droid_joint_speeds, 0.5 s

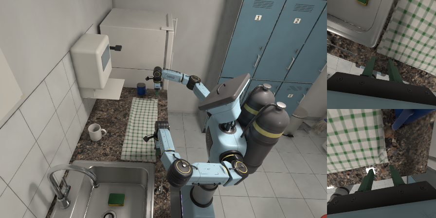R joints 102 72 -93 70 90 -102 -5, 431 -581 88, -3 -1 -100, 4 -100 1, 44. L joints 107 18 -97 100 -79 87 -89, 418 29 90, 8 3 -100, 18 -98 -1, 35. Torso joints 230. Camera 453 773 1064, -5 -76 -65, -100 0 8

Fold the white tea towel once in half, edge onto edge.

[0.00, 0.00, 0.00, 0.00, 0.00, 0.00, 0.00, 0.60, 0.13, 0.28, -0.14, 0.32, 0.00, -0.01, 0.91, 0.68, 0.001]
